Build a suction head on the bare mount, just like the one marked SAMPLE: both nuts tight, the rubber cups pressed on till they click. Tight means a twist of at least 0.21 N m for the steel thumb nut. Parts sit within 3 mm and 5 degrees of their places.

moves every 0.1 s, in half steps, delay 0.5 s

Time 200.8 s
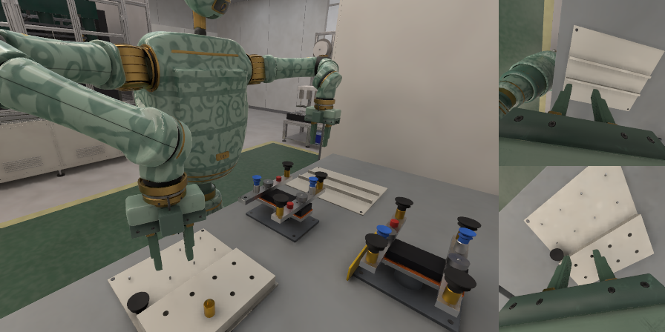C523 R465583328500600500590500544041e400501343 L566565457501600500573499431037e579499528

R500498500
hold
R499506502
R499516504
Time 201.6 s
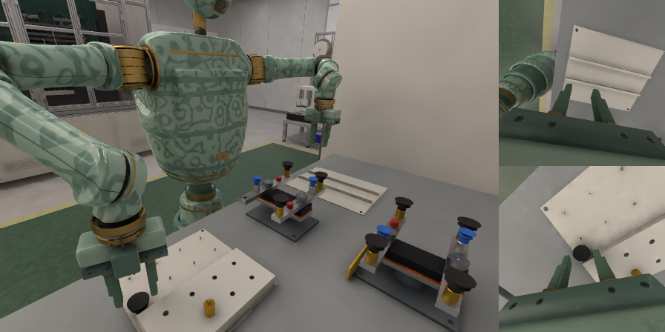C523 R456591321500600500590500544041e396504344 L566565457501600500573499431037e579499528

hold
hold
R500500500500500500484
hold
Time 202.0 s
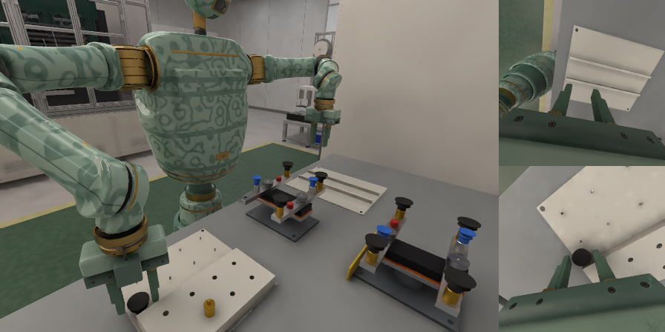C523 R455597321499600501590500545041e398506344 L566565457501600500573499431037e579499528

hold
hold
hold
hold
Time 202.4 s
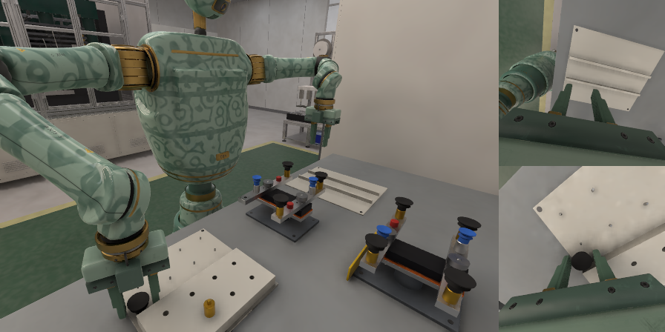C523 R455597322499600501590500544039e398506344 L566565457501600500573499431037e579499528

R500492500500500500496
R502460501
R509430499
R545436492
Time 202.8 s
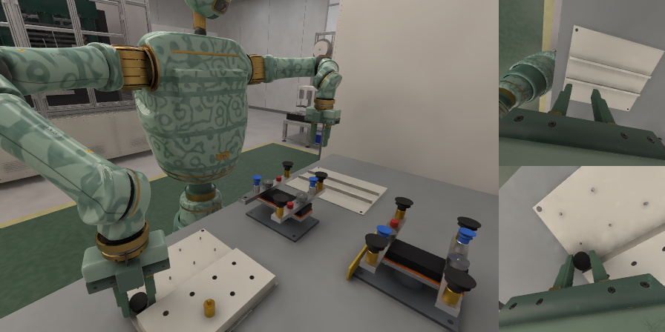C523 R455598321499600501590500544028e398506344 L566565457501600500573499431037e579499528

R583458487e575478479
R605476484e601482478
R605484484
R589494487498500499500
R569500490
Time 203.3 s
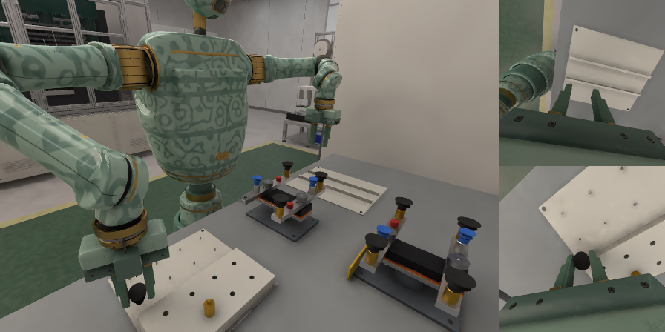C523 R457588321500600501590500544027e399502343 L566565457501600500573499431037e579499528

R537504496
R513502500
R500500500
hold
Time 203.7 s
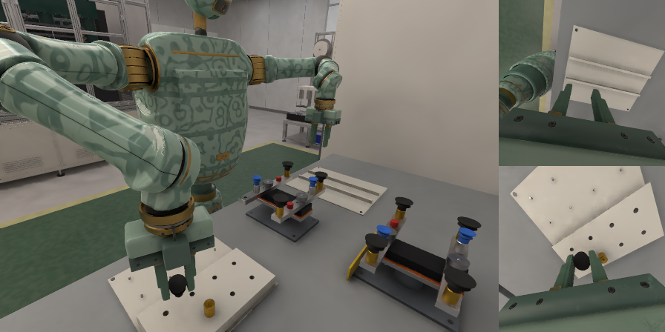C523 R479583318499600501590500544027e420500340 L566565457501600500573499431037e579499528

hold
hold
R498502499
R498506499
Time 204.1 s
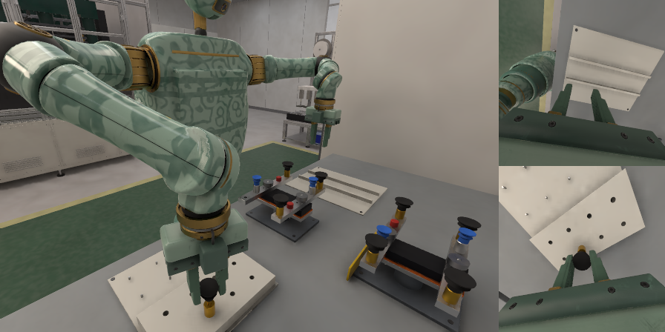C523 R486584317499600501590501544030e425501340 L566565457501600500573499431037e579499528

R500510500
R500512500
R499514502
R499516502
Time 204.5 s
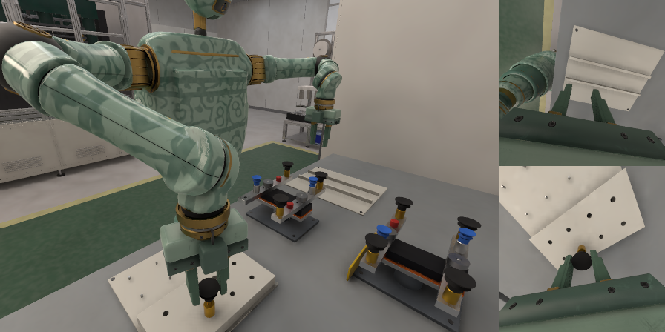C523 R486584317499600501590500544033e425501340 L566565457501600500573499431037e579499528

R499518502
R497524501
L501500498
R497520501
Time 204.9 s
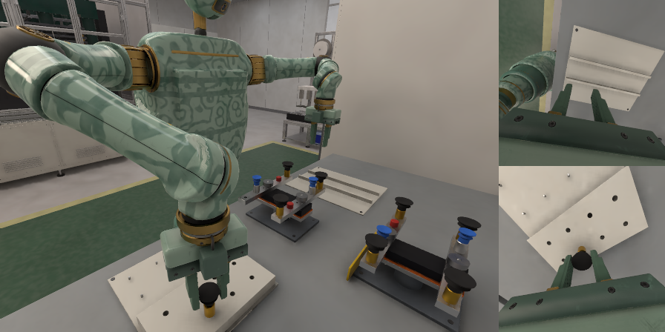C523 R486587317499600500590500544033e425503340 L566565457501600500573499431037e579499528

R497510501
R497494501
R497462501
R501430509
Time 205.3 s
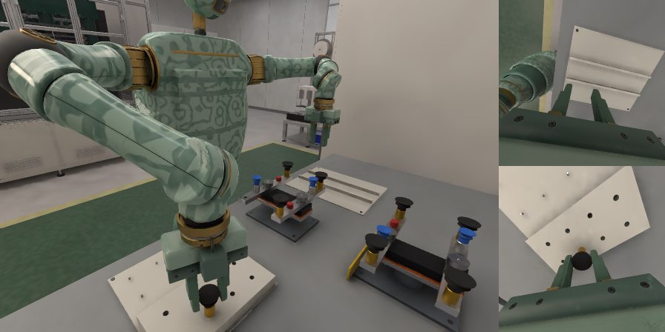C523 R486587317500600500590501544033e426503340 L566565457501600500573499431037e579499528

R507434541500506500500
R515454573500512500500
R520468589500518500500
R520472596502522501500
